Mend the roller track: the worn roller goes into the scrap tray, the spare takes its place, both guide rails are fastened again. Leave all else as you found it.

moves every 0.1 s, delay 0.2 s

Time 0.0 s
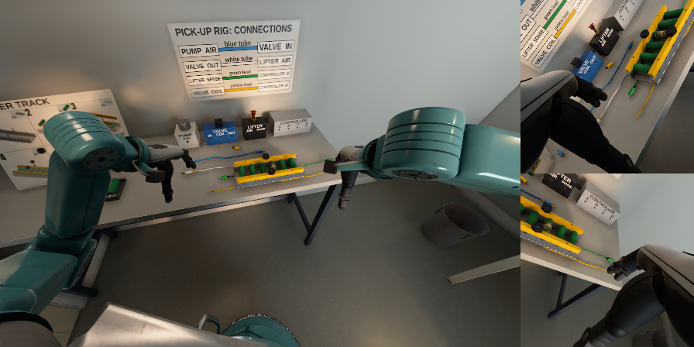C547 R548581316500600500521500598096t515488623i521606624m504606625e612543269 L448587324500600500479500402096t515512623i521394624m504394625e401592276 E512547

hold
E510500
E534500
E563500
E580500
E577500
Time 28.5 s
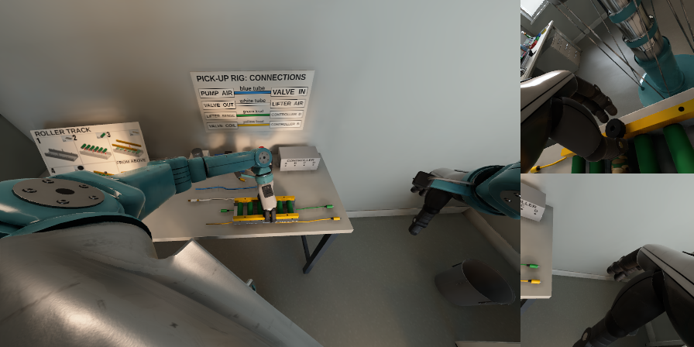C547 R584581299500600500557500582096t515488623i521606624m504606625e614563229 L506649335500600500463500593031t515476625i524430626m507430625e442584325 E535547

L499501500500498500500t500495500i500507500m500505500
L500500500500498500500t500500499i500502499m500505500
Lt500496499i499504499m500501500
L500501501500498500500t501488497i499507498m500503498
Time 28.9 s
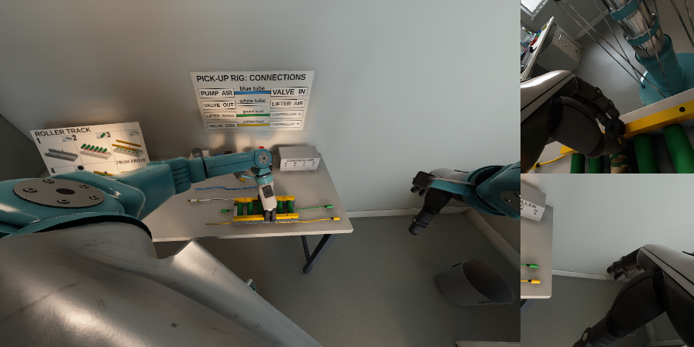C547 R584581299500600500557500582096t515488623i521606624m504606625e614563229 L506649335500600500460500592023t515473625i525436626m507436626e442584325 E535547

L499500501500494500500t502481495i498510497m499506497
L500500500500476500500t502480494i498511496m499508496
L500501500501456500500t503481494i498512496m499509496
L500500500501446500500m500508497e453496486
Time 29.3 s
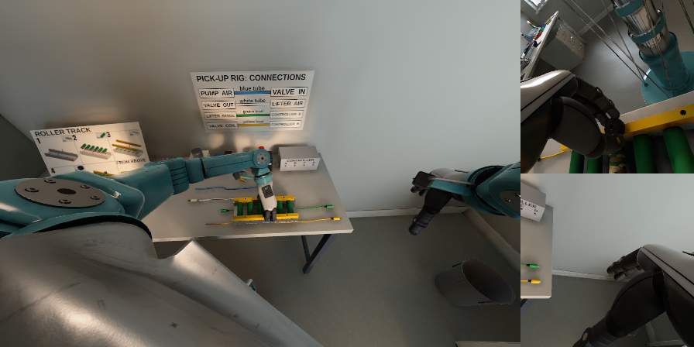C547 R584581299500600500557500582096t515488623i521606624m504606625e614563229 L506650335499600500446499584020t514471624i524437626m506436625e437584324 E535547

L500500501501445499500
L500500500500446499500e464503478
L501500499500447499500e475522464
L501500499500447499500e486534454
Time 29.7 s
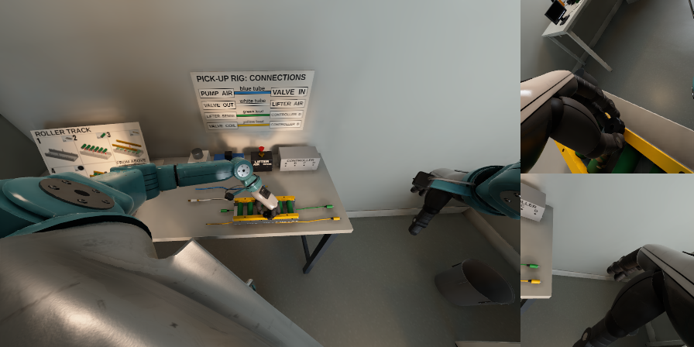C547 R585581299500600500557500582096t515488623i521606624m504606625e614563229 L506650335498600501402498520019t514471624i525437626m506436625e420584316 E535547

L500500500501447499500
L500500500501445500500e512540449
L500500501501444500500
L500500501501443500500
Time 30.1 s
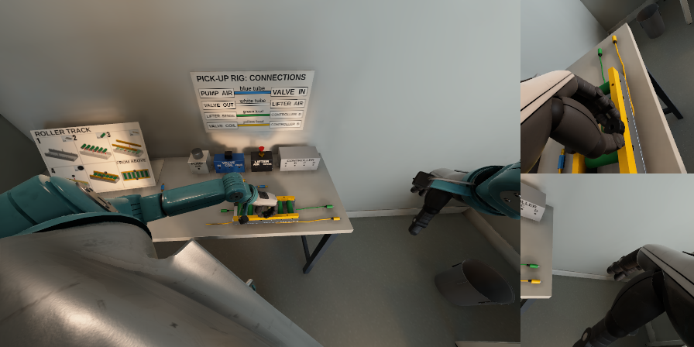C547 R585581299500600500557500582096t515488623i521606624m504606625e614563229 L506650335499600500417499444019t514471624i525438626m506436625e418599297 E535547

L500500501501443500500
L500500501500443501500e557522464
L500500500500444501500e551511491
L500500500501444501500e548504506
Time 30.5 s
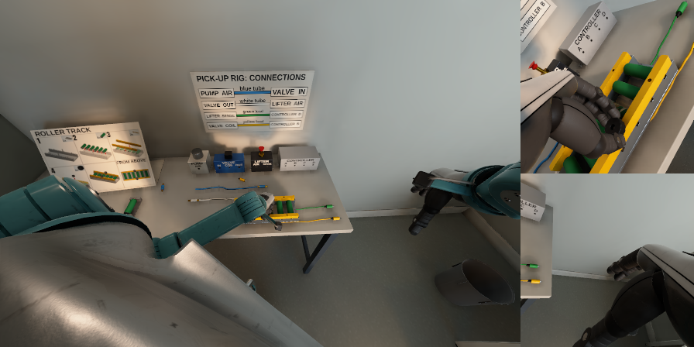C547 R584581299500600500557500582096t515488623i521606624m504606625e614563229 L506650335500600500486500401019t515471624i525438626m506437625e438613277 E535547

L499500501501446501500
L500499500500463501500
L500499500500485501500
L500500500500497500500
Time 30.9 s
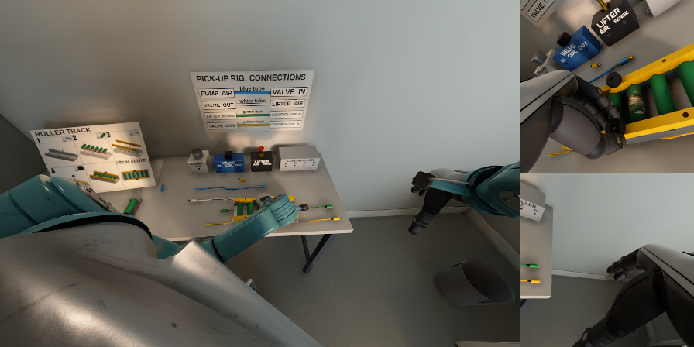C547 R584581299500600500557500582096t515488623i521606624m504606625e614563229 L506650335500600500555500417019t515471624i525438625m506437625e458614277 E535547

hold
Lt503483495i497509497m500506498
L499500500500501500500t501493498i499504499m500502499
L499499500500502500500t500501500i501500500m500499500
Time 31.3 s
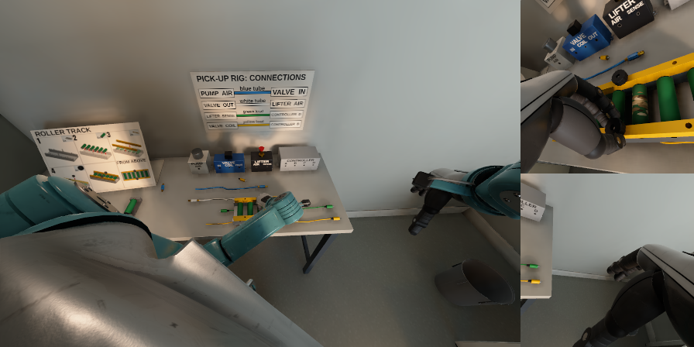C547 R584581299500600500557500582096t515488623i521606624m504606625e614563229 L506650335500600500558500418019t515472624i525438626m506437625e459614277 E535547

Lt500501500i501499500
L500498500500503500500t500501500i500498500m500498500
L500497500500520500500t500501500i499498500m500497500e477500506
L500497500500542500500t500504500i500495500m500495500
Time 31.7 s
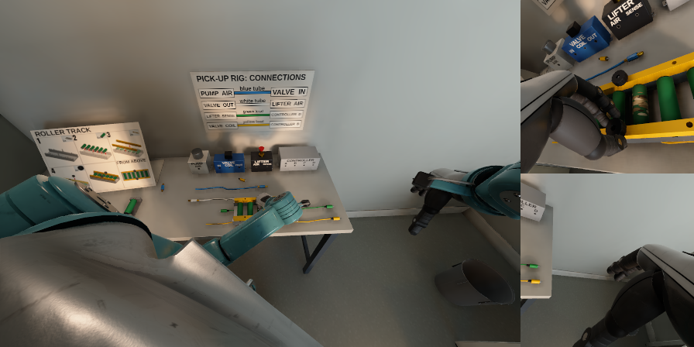C547 R584581299500600500557500582096t515488623i521606624m504606625e614563229 L506649335500600500555500417024t515474625i526436626m507435625e458614277 E535547

L500498500500554500500t500505500i499493500m500495500
L500499500499556500500e438485525
L501500499499557500500t500501500
L501500499499557500500t500499500
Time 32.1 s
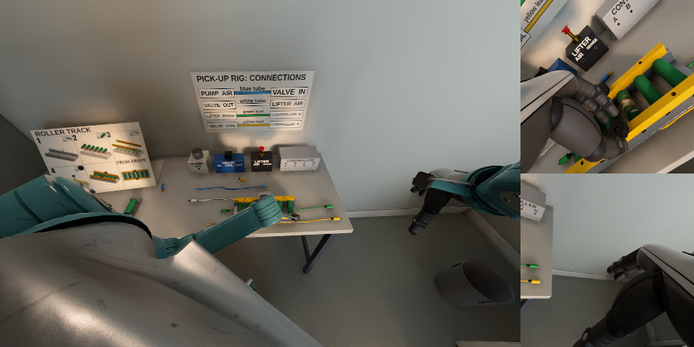C547 R585581299500600500557500582096t515488623i521606624m504606625e615563229 L506648336499600501488501401034t515479625i524429626m507430625e436611284 E535547

L501500499499557499500e454460545
L500500499499557499500
L499500500498553500500
L500499500498549499500
